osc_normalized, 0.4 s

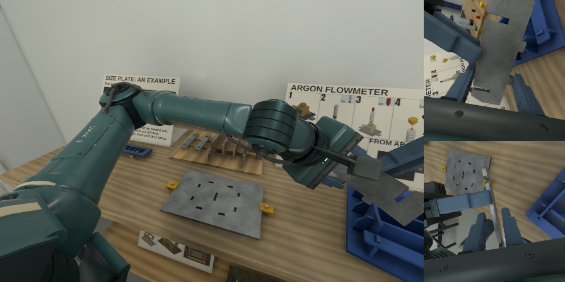R 455 -68 195, -7 59 -80, 63 -59 -50, 24. L 458 -26 168, 61 -61 -50, -35 35 -87, 57. Base. Head 34 28. Camera 105 50 367, 73 49 -48, 56 -83 0

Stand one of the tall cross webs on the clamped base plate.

[-0.008, 0.082, -0.112, 0.000, 0.000, 0.000, 0.57, 0.000, 0.000, 0.000, 0.000, 0.000, 0.000, 0.15, 0.000, 0.000, 0.000, 0.000, 0.000]
